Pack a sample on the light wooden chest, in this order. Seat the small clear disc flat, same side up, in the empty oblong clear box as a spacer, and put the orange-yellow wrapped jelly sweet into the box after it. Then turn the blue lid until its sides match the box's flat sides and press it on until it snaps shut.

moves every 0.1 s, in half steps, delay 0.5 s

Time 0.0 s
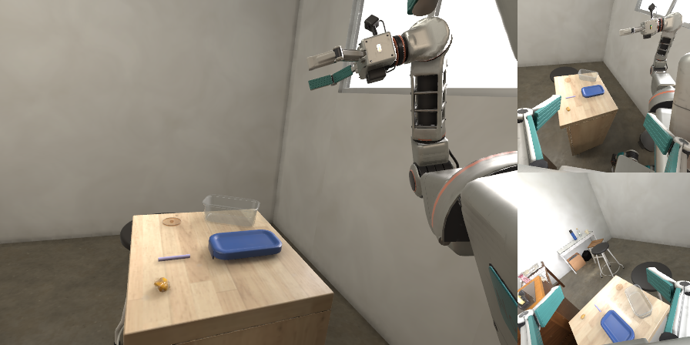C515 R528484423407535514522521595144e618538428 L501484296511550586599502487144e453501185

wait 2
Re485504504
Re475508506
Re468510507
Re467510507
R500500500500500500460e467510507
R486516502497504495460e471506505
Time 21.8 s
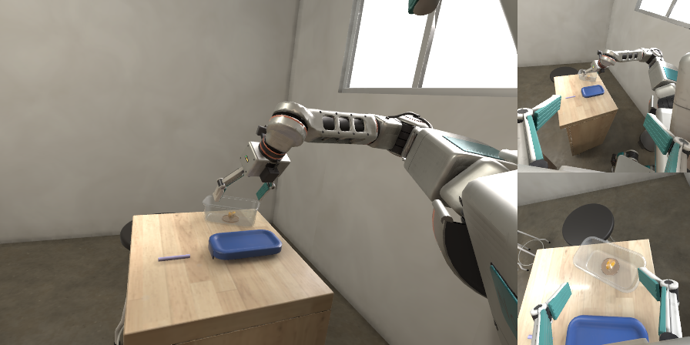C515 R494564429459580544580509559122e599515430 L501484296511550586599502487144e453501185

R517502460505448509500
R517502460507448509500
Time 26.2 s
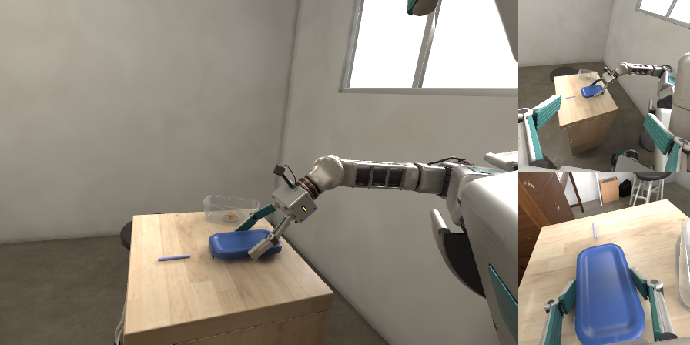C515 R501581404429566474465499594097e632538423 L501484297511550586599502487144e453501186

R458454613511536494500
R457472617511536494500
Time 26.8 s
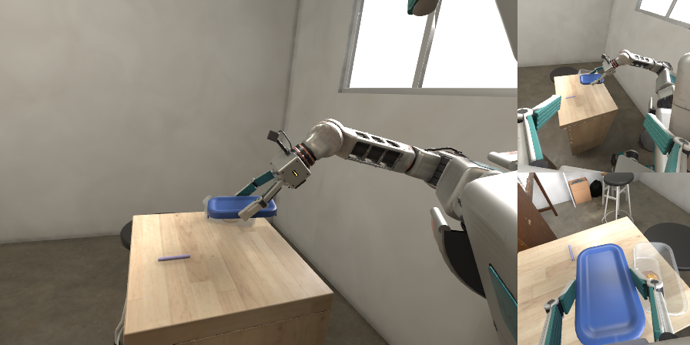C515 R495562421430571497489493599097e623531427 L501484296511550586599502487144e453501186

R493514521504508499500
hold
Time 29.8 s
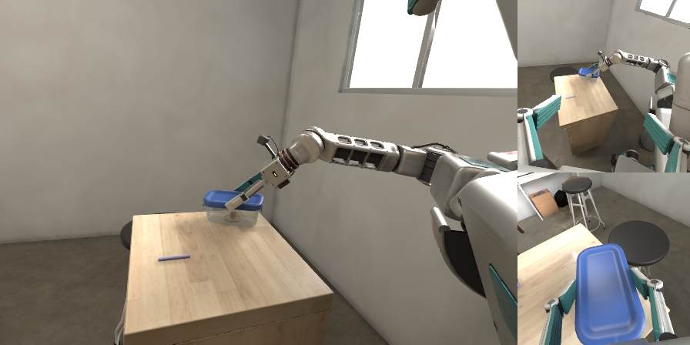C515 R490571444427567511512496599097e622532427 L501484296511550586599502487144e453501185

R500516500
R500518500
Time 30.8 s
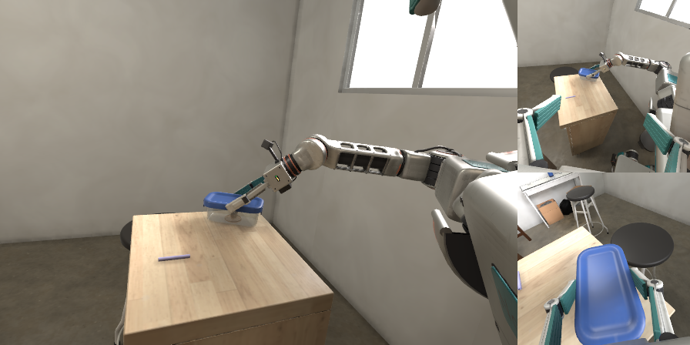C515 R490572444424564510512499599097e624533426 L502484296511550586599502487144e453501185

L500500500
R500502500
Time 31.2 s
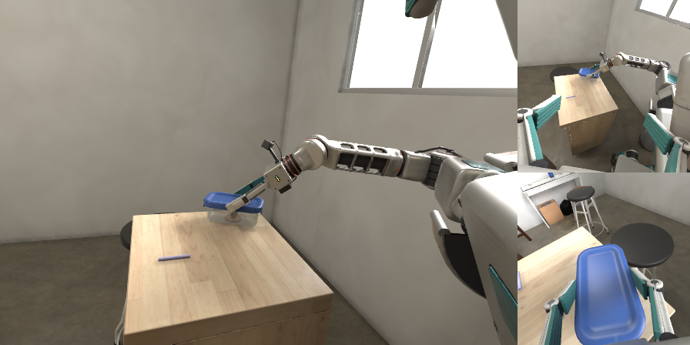C515 R490572444424564509512499599097e624533426 L501484296511550586599502487144e453501186

R502494500
R500492500
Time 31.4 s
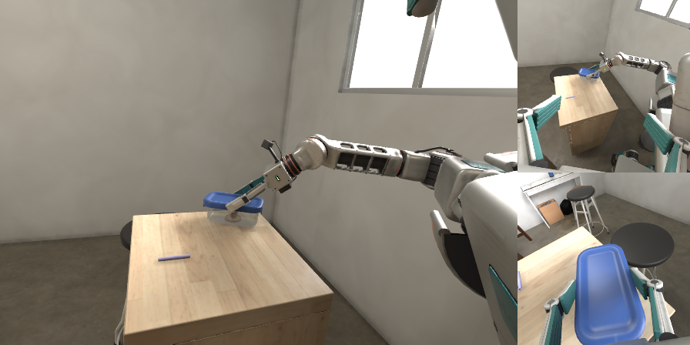C515 R490572444424564509512500599097e624533426 L501484296510550586599502487144e453501186

hold
hold
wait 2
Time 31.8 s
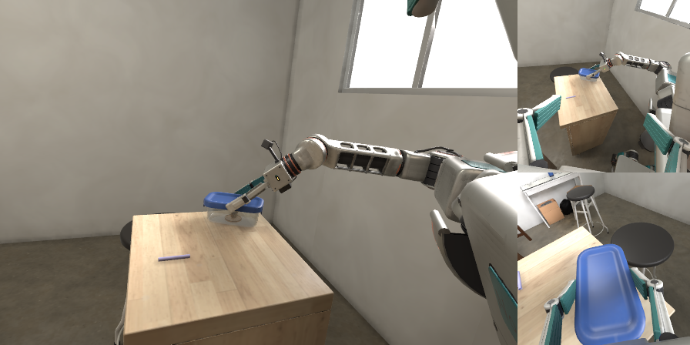C515 R491572444424565509512500599097e624533426 L501484296511550586599502487144e453501186

R500504500
R500508498
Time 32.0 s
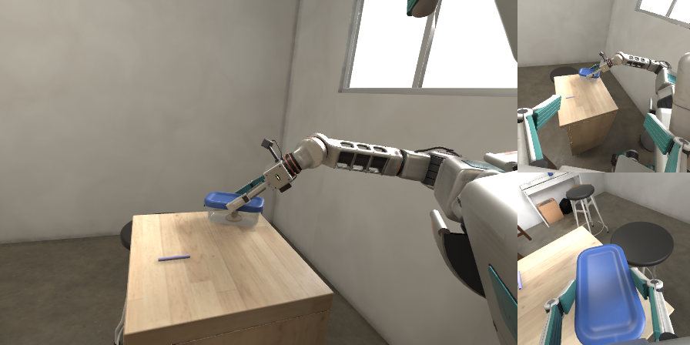C515 R491572444425565509512500599097e624533426 L501484296511550586599502487144e453501186

R500510500
R500508500500500500523
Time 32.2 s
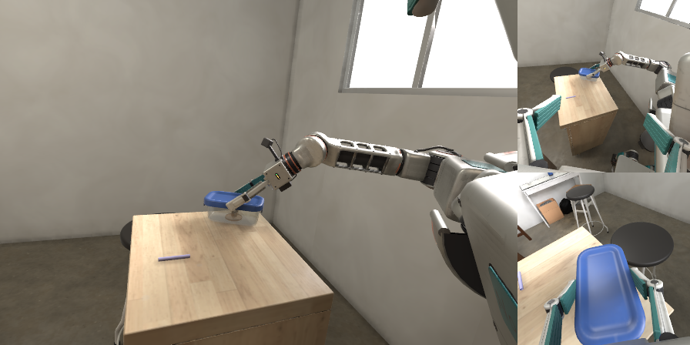C515 R491571444424565509512500599097e624533427 L501484296510550586599502487144e453501185

hold
hold
hold
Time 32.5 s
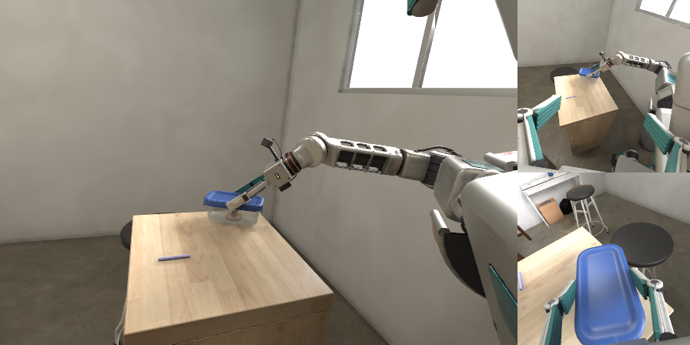C515 R491572444424565509512500599097e623533427 L501484296510550586599502487144e453501185

hold
hold
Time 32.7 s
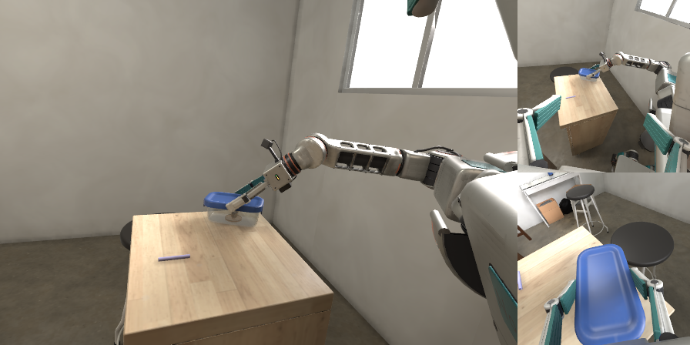C515 R490572444424565509512500599097e624533427 L501484296511550586599502487144e453501185

R500496498
R506476499
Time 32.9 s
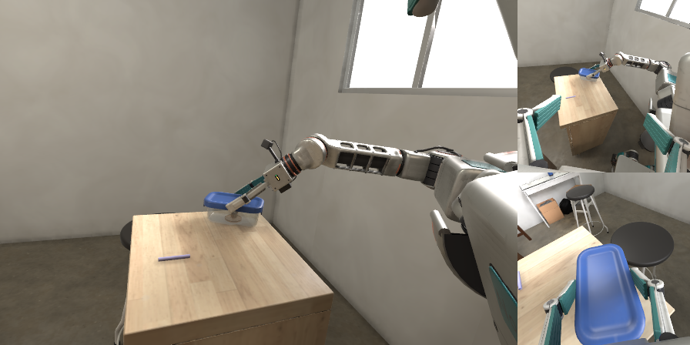C515 R491572444424565509512500599117e624533426 L501484296511550586599502487144e453501185

R516448499500500500524
R535422496
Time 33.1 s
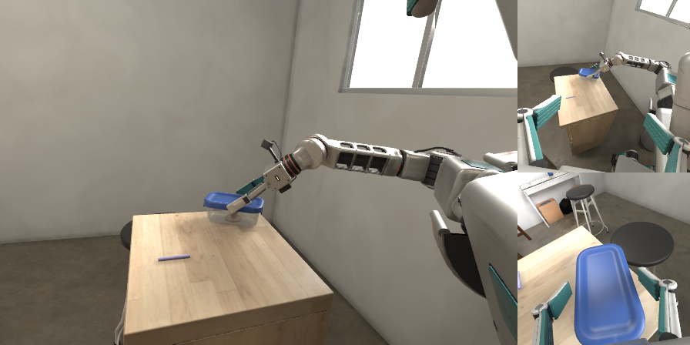C515 R491572444424565509512500599120e624533426 L501484296511550586599502487144e453501185

R552406494
R564402492
R570404493
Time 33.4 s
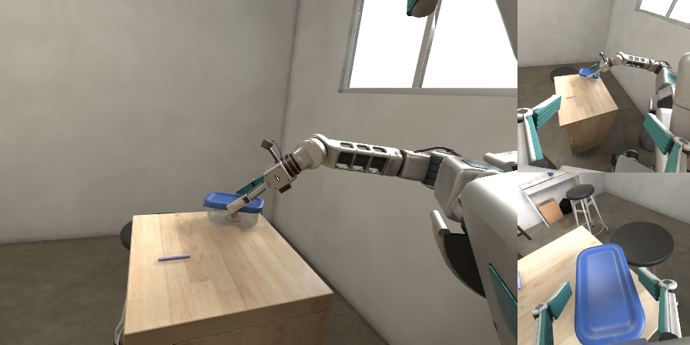C515 R491572444424565509512500599120e624533426 L501484297511550586599502487144e453501185

R562416492498500498500
R550432494
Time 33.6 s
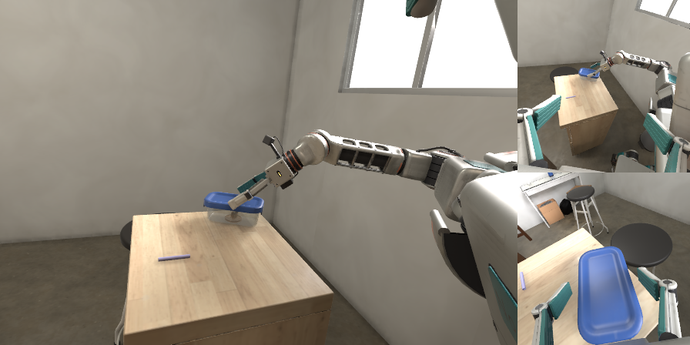C515 R493566444424565509512500599121e625533426 L501484296511550586599502487144e453501186

R531456495
hold
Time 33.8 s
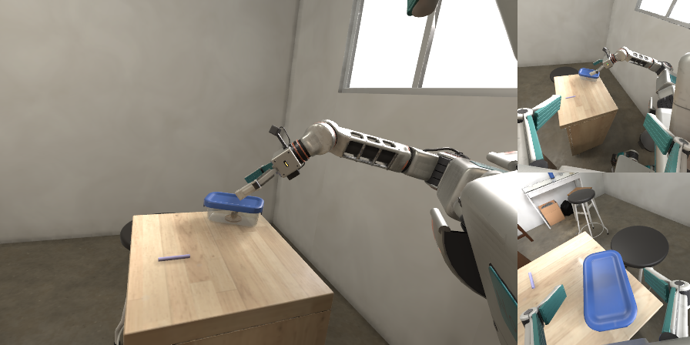C515 R498558443424565510512500599144e629534425 L501484296511550586599502487144e453501185

R506492499
hold
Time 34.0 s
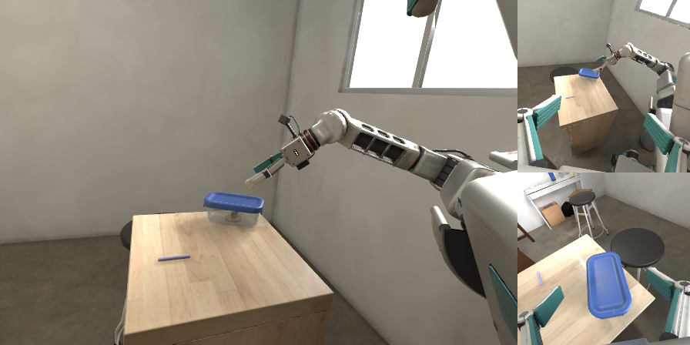C515 R503551443424565510512500599144e632535423 L501484296511550586599502487144e453501185

hold
hold
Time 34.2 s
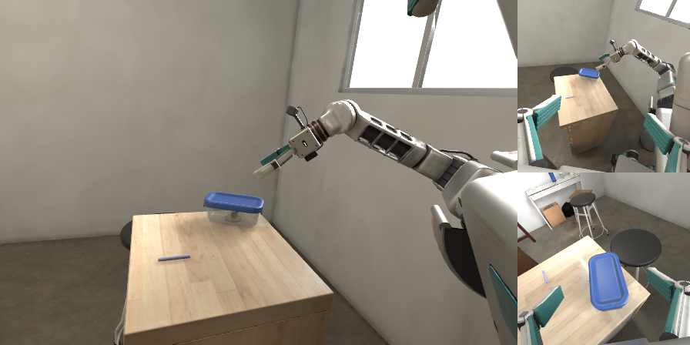C515 R506546442425565509512500599144e633535423 L501484296511550586599502487144e453501185

hold
hold
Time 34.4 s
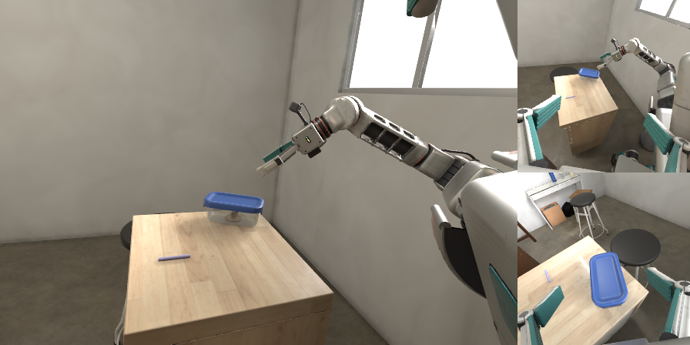C515 R507545442425565509512500599144e633535423 L501484296511550586599502487144e453501185

hold
hold
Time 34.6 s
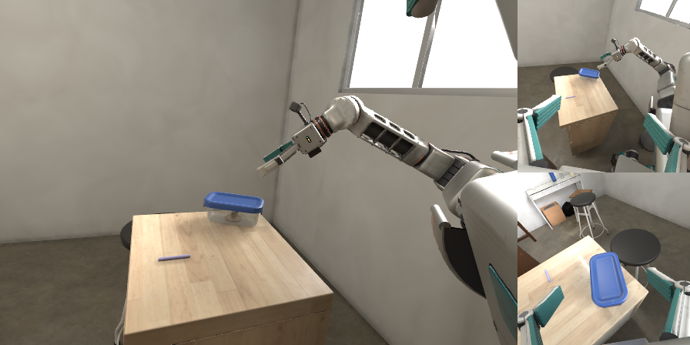C515 R507545442425565509512500599144e633535423 L501484296511550586599502487144e453501185

hold
hold
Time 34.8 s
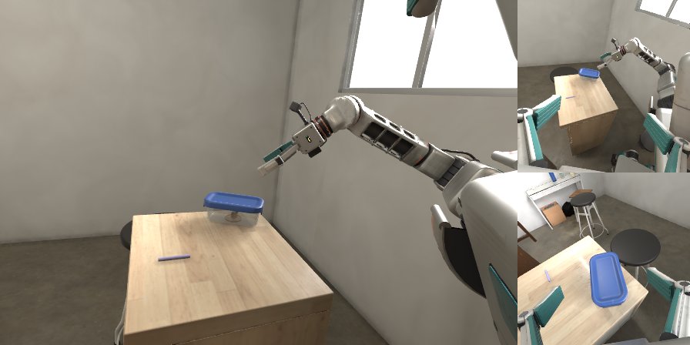C515 R507545442425565509512500599144e633535423 L501484296511550586599502487144e453501185

hold
hold
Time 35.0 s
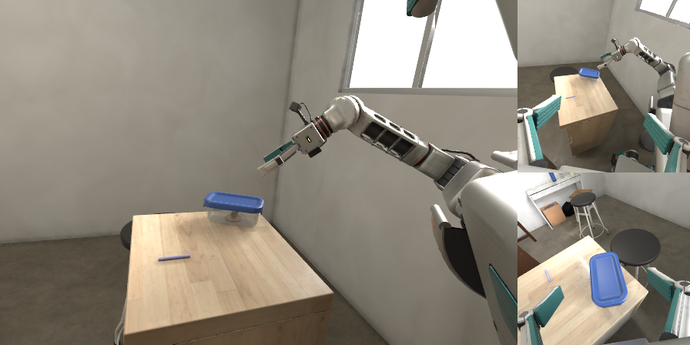C515 R507545442425565509512500599144e633535423 L501484296511550586599502487144e453501185

hold
hold
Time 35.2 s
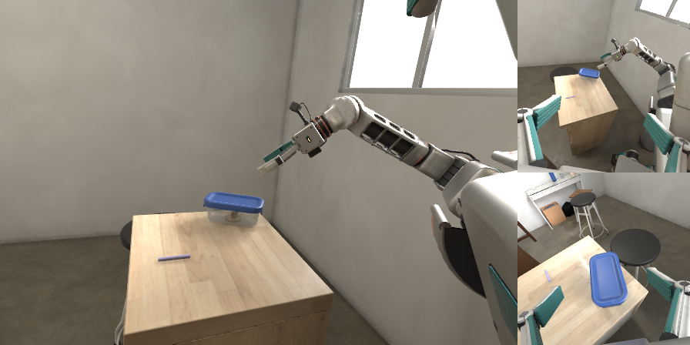C515 R507545442425565509512500599144e633535423 L501484296511550586599502487144e453501185

done
